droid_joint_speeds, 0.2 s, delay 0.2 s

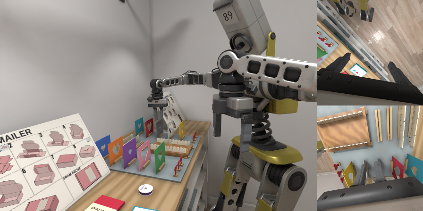R joints 84 88 -88 112 -91 89 -34, 338 -419 160, -5 0 -100, 84 -54 -5, 24. L joints 89 67 -73 131 -80 102 -114, 320 240 252, 0 0 -100, 0 100 0, 110. Torso joints 459. Base. Camera 642 678 441, -26 -95 -17, -96 27 -2

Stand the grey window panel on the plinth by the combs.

[-0.11, 0.31, 0.00, -0.30, 0.01, -0.11, -0.61, 0.78, 0.00, 0.00, 0.00, 0.00, 0.00, 0.00, 0.00, 0.00, 0.000, 0.000, 0.000, 0.00]
